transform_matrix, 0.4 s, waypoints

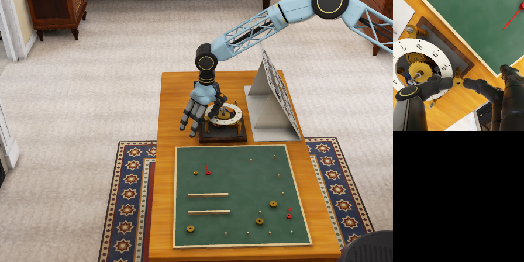R 893 -113 90, 0 0 -100, 58 81 0, 19, tips 0 -23 158, 30 100 174, 0 19 159, -30 99 175. Camera 600 1388 1205, 17 -78 -61, -98 -21 -1
matrix: -0.812 0.584 0.000 0.893 0.584 0.812 0.004 -0.113 0.002 0.004 -1.000 0.090; gripper: 0.019; thumb: 0.000 -0.023 0.158; index: 0.030 0.100 0.174; middle: 0.000 0.019 0.159; ring: -0.030 0.099 0.175

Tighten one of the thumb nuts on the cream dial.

matrix: -0.180 0.984 -0.002 0.893 0.984 0.180 -0.002 -0.112 -0.001 -0.002 -1.000 0.090; gripper: 0.005; thumb: 0.000 -0.017 0.155; index: 0.030 0.094 0.177; middle: 0.000 0.012 0.156; ring: -0.030 0.097 0.175
